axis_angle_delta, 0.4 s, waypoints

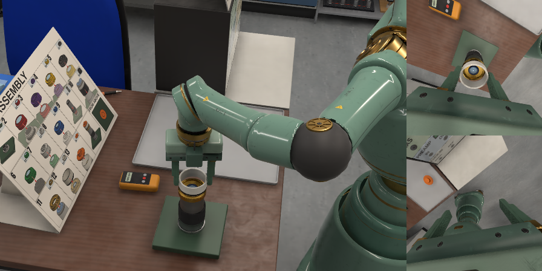R 380 -158 348, 0 0 -100, 0 -100 0, 110. L 354 484 166, 0 0 -100, -82 -58 0, 58. Base. Camera -87 1172 1032, 39 -63 -67, -84 -54 3

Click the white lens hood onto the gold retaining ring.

right position: 0.0 0.0 0.1; rotation: -0.72 0.69 0.11 0.2
left position: 0.0 0.1 -0.4; rotation: -0.15 -0.71 -0.69 0.7; gripper: 5.0
base: 0.0 0.0 0.0
